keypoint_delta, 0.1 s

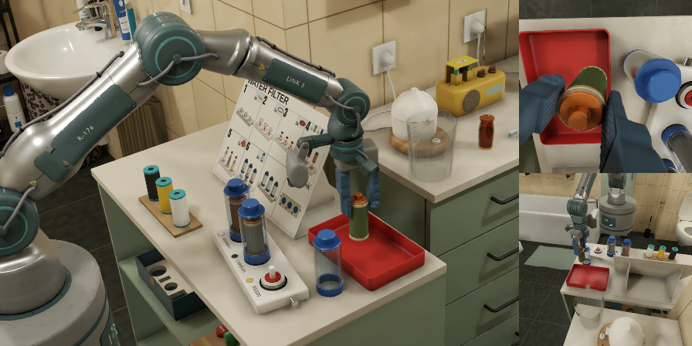R 103 880 1343, -1 100 1, -97 -1 -23, 41. Base. Camera 1838, -5 50 86, 100 10 0

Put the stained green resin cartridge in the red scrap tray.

R523535482465499490541500508 B500500500
